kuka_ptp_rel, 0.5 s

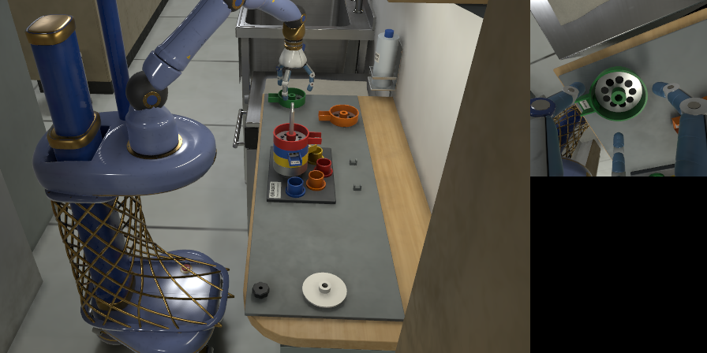R joints -27 42 23 83 -18 59 104, 457 359 927, 0 0 -100, 65 -76 0, 107, tips 0 -61 147, 53 31 147, -53 31 147. Torso joints 530. Base. Camera 433 -1232 1742, -3 80 -60, 100 4 0

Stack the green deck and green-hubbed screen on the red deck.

PTP_REL {A1 -0.57, A2 1.05, A3 -0.24, A4 -0.65, A5 -0.29, A6 -0.33, A7 0.12}
GRIP(106.3)
SET_thumb({thumb_x 0.0, thumb_y 1.2, thumb_z 0.0})
SET_middle({middle_x 1.3, middle_y -0.1, middle_z 0.1})
